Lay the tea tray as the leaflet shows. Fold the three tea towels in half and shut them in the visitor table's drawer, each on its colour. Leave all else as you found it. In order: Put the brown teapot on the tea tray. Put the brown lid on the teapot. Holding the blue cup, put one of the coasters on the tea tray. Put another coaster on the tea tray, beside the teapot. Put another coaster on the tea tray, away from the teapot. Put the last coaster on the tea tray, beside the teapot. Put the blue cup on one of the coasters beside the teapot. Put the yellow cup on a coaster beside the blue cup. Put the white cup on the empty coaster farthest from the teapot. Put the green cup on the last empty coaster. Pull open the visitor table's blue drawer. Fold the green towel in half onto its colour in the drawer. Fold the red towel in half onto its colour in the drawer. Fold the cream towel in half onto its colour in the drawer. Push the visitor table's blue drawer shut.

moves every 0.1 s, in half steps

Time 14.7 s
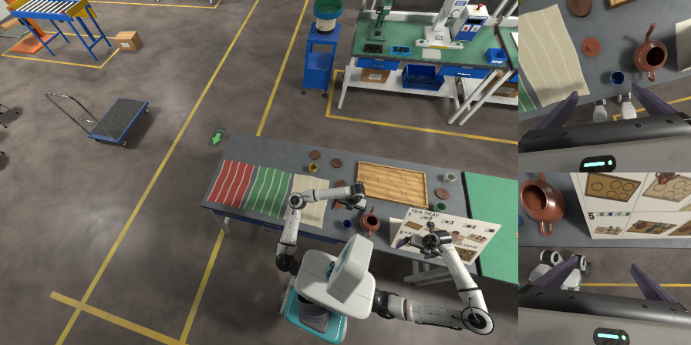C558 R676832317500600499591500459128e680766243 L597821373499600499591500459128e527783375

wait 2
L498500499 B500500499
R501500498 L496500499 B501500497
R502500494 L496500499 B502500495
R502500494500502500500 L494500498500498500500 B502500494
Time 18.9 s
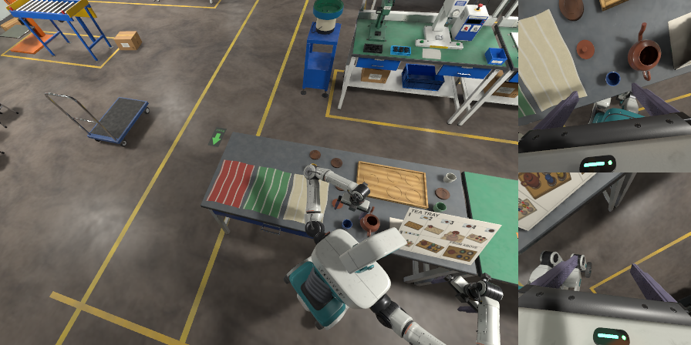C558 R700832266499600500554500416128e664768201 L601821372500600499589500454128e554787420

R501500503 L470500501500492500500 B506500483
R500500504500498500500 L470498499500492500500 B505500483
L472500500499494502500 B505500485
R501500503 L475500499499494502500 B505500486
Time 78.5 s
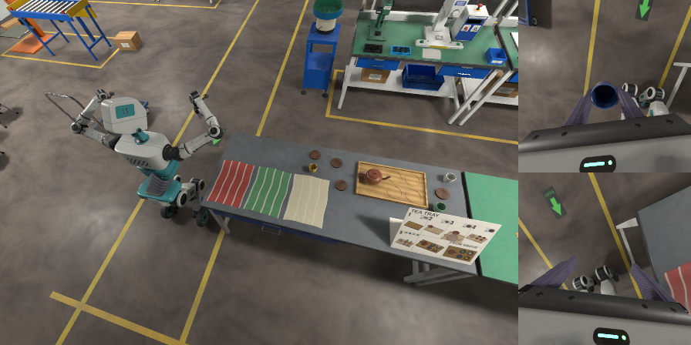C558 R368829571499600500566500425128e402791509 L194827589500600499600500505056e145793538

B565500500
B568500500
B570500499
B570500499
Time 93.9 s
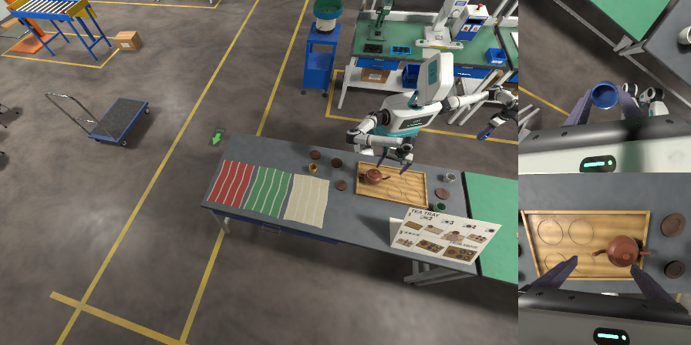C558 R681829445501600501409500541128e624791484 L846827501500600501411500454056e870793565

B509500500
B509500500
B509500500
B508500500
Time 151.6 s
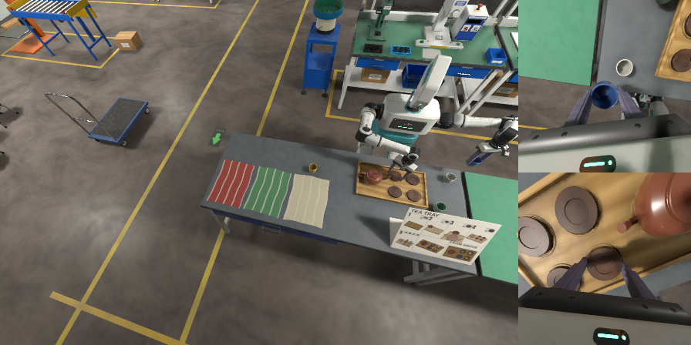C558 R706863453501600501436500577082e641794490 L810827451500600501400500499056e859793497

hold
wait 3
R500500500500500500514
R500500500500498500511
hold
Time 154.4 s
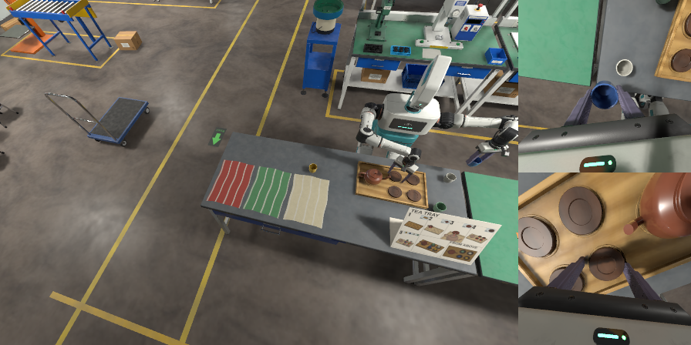C558 R707864451501600501436500577093e643795489 L810827451500600501400500499056e859793497

R502498501
R499494502
R497486503
R496480505
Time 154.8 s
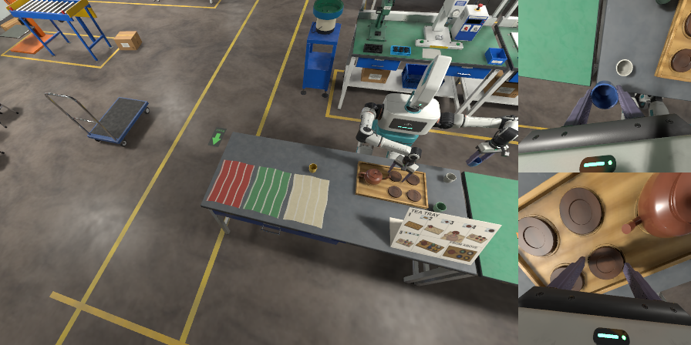C558 R707862452501600500436500577093e643794490 L810827451500600501400500499056e859793497

R496470505
R497460503 L498500499
R496452505
R493446508
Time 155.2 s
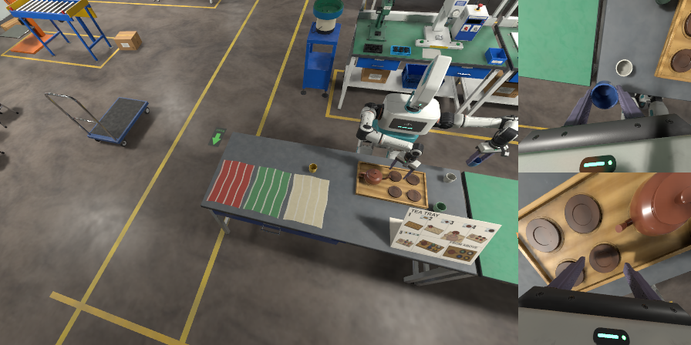C558 R706852453501600500436501577093e642790491 L809827451500600501400500499056e859793497

R485440511 L498500499e500504496
R478436513500500500503 L493500497e497500492
R465442516 L479500494500502500500e493494486
R455452516499500502500 L464500488e485482479
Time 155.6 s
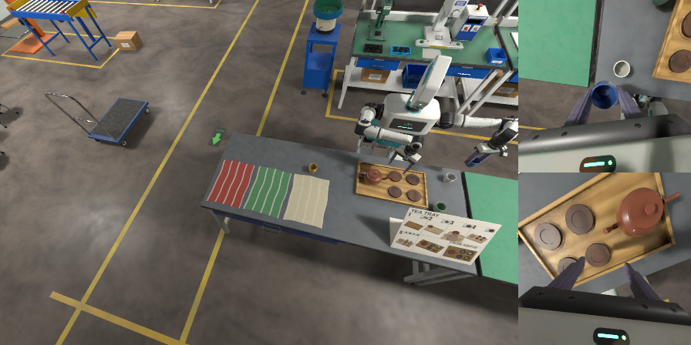C558 R700839456501600500436501577094e638784495 L806828450500600501400500499056e858793495

R441470517499502504500 L448504484500502500500e478474470
R431484517499502504495 L437504479500504500500e471468465
R422494518499502504500 L430504481499506502500e465462464
R420500517499502504500 L428504482499506502500e461458467
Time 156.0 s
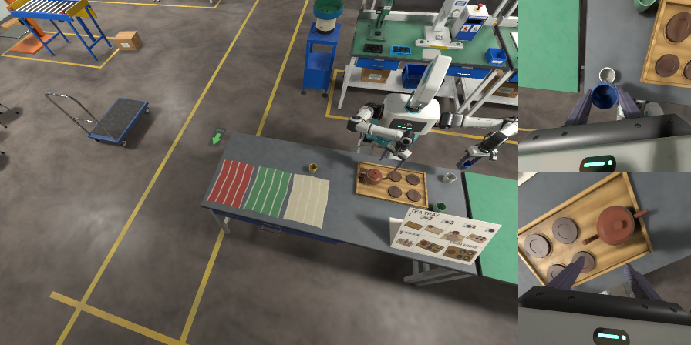C558 R684836460499600498437501578096e627783503 L792829446501600501400501503056e851785488

R421502520499502504505 L429502483499504502500
R419502519499502504500 L430504481499504502500
R415500518499500504500 L430504481499504502500
R414500515498500506500 L430504481499504502500
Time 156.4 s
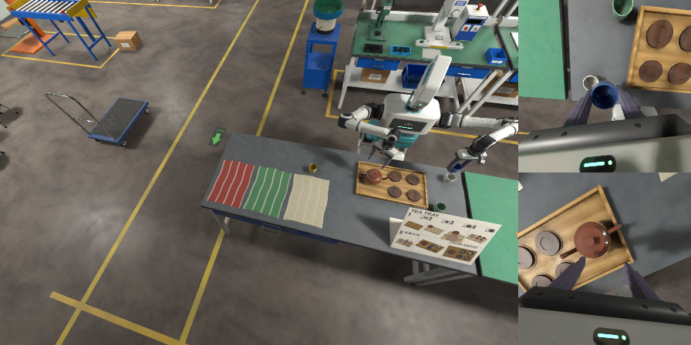C558 R666836464496600496437501578091e615786514 L776830442501600502400501506056e841777480

R414500515498502506500e460508553 L432502481499506502500e447468470
R413498517499502504500e463508554 L432500481
R416498520499502504503e465512555 L430502481498504499500
R418502523498502506500 L426504479500506500500
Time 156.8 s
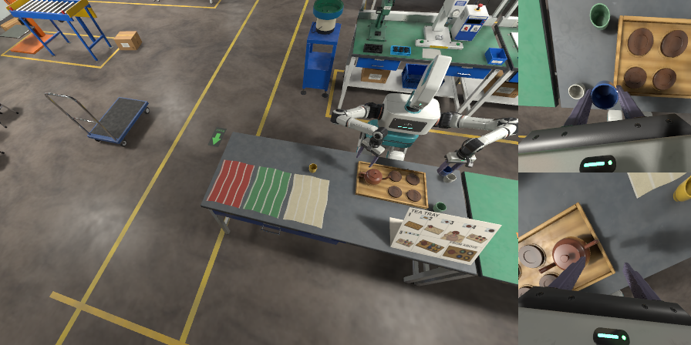C558 R647836468493600494439501579091e607789526 L761830437501600501400501510056e828770473

R420500522498502506500 L425504478499504502500
R422498518499502504497 L426504481499504502500
R418500517499502504500 L429506483497504501500
R416502516498502506500 L431508483497504501500e436492481
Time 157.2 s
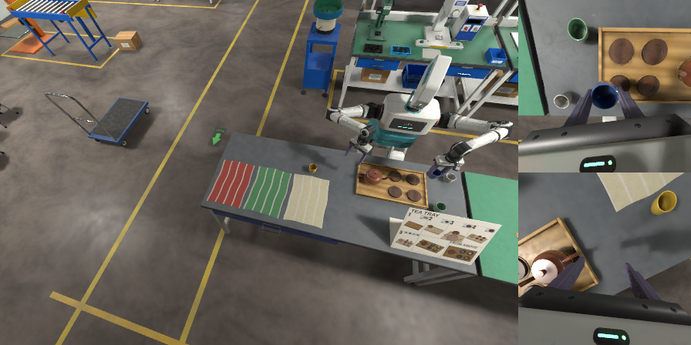C558 R629836472490599493439500580092e601793537 L744831433501600501401501513056e813768466

R418502512495500507500 L432510481e434494482
R422504507495500507500 L430512481499502502500e432502481
R426506501495502507500 L430514481499504502500e432506481
R432510499495502507500 L431514479e431510483
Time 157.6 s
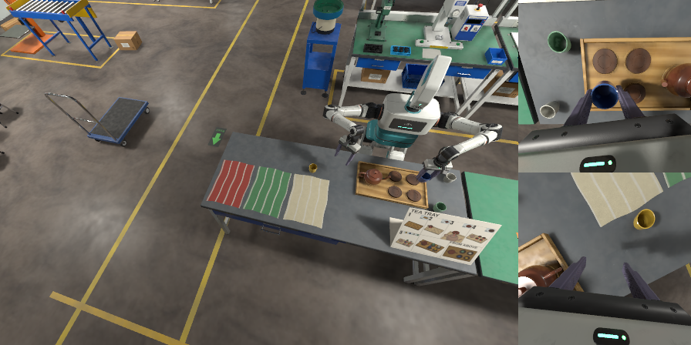C558 R612837474486598489440501580088e598797546 L729834429501600501401500515056e798768462

R432510499494500509500 L434512482500502500500e432510488
R429508500496500509500 L434512487
R430506498494500509500 L432512486497502501500
R432508497494500509500 L429512483497504501500
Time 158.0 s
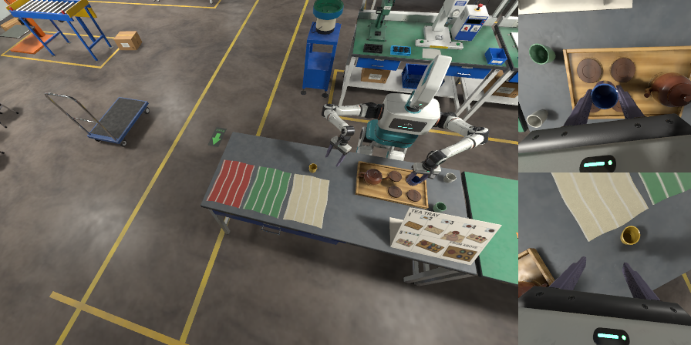C558 R596839473480597485440500580088e597799551 L714837425501600501401501517056e782771460

R432508497494500509500 L427512484
R433510495495500507503 L432514486
R433512495495500507500 L445520491
R432510497494500509500 L459526494499502502500
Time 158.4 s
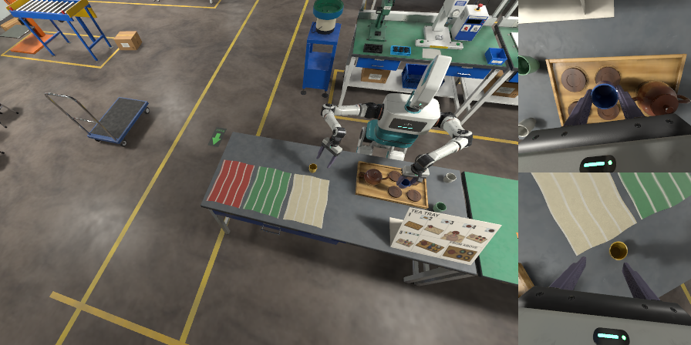C558 R581842472476595482440500580088e596802554 L700841423501600501402501518056e766777460

R434512497493500508500 L475532497
R442518499495500507496 L488536497
R454524497496502505500 L494536498
R465530495497502503500 L499534497
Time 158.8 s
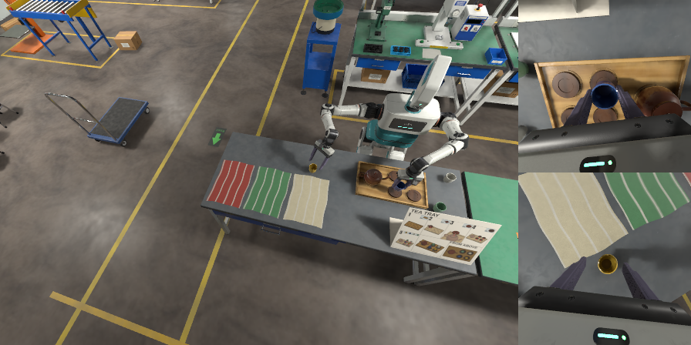C558 R569847472472594479440500580087e596804557 L697849422500600501402500518056e763782459

R475530497 L501532498
R486526499499500502500 L503530499
R492520499 L503522499e498500499
R494512500 L500512500e497498501
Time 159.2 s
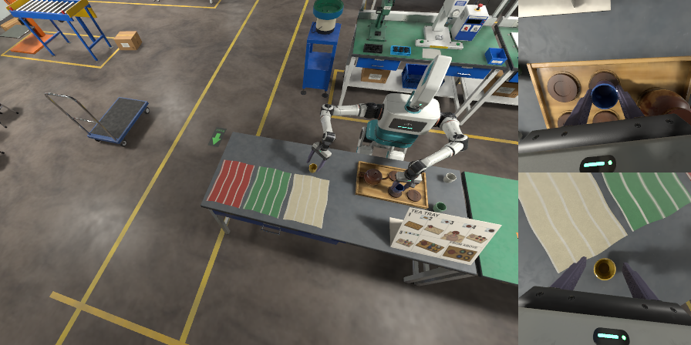C558 R566852471471593478440500580087e596805558 L698855422500600501402500518056e763783458

L497504501
hold
hold
hold
R500504500 L502500501
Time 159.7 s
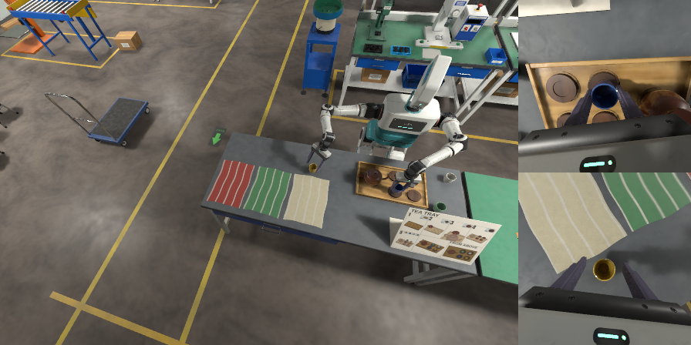C558 R566852471471593478440500580087e596806558 L697855422500600501402500518056e763784458

R499510502500500500503
R499518502 L503500499
R499526502500500500496 L503502499
R497530501 L502504501
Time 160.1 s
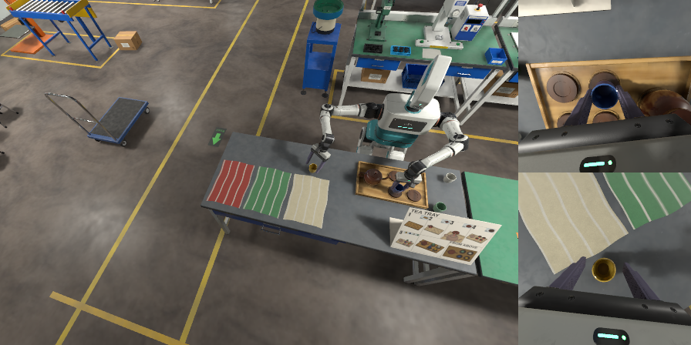C558 R565857472471593478440500580090e596806559 L698855422500600501402500518056e764784458

R497532501500500500491 L500506500
R498530499 L501506498
R498528499 L503506499
R500522500
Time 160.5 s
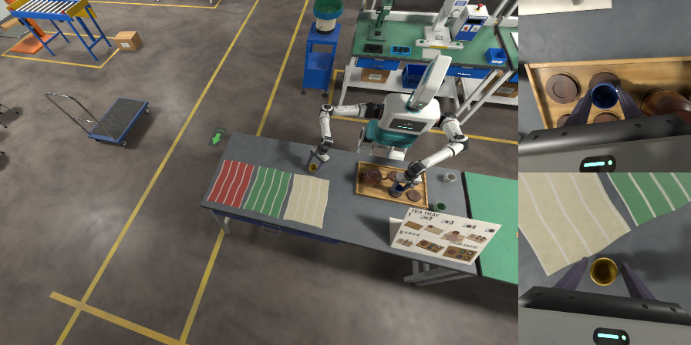C558 R565863472471593479440500580081e595808559 L698857422500600501402500518056e764784458

R500514500
L498500499
hold
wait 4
L500502500
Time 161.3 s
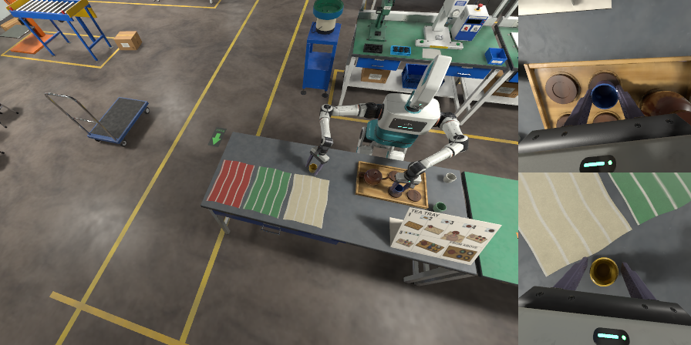C558 R565865472471593478440500580081e595808559 L698857422500600501402500518056e764784458

L500504500
L500506500
L500506500
L500506500
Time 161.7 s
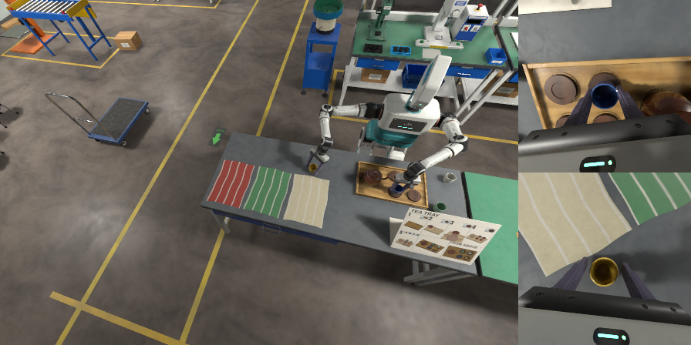C558 R565865472471593478440500580081e595808559 L698858422500600501402500518056e764785457

R500502500 L501506498
L501508498
R500500500 L500500500
hold
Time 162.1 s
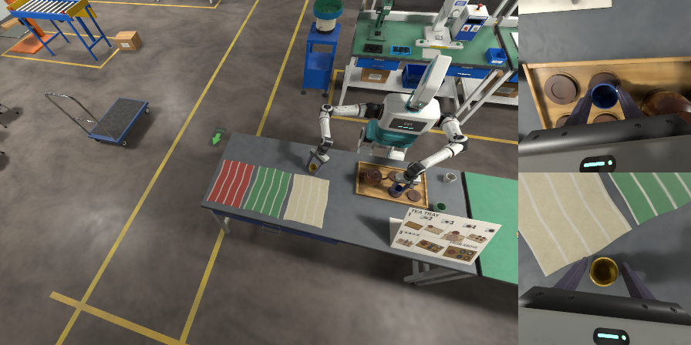C558 R565865472471593478440500580081e595808559 L698858422500600501402500518056e764785457

hold
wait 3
R500500500500500500460 L500500500500500500520
hold
hold
